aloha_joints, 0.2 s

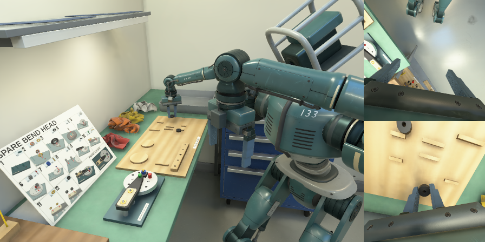R joints 73 113 -93 67 -76 75 -119, 132 -752 57, 0 0 -100, 95 -32 0, 25. L joints 128 20 -97 88 -55 97 -112, 414 47 328, 0 0 -100, 0 100 0, 110. Torso joints 330. Base. Camera 779 442 662, -46 -78 -43, -85 53 -4
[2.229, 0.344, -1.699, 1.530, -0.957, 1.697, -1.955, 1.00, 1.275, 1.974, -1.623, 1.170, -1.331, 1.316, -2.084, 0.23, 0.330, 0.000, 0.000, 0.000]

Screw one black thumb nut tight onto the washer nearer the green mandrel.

[2.229, 0.344, -1.699, 1.530, -0.957, 1.697, -1.955, 1.00, 1.235, 1.990, -1.550, 1.366, -1.370, 1.323, -1.948, 0.00, 0.330, 0.000, 0.000, 0.000]
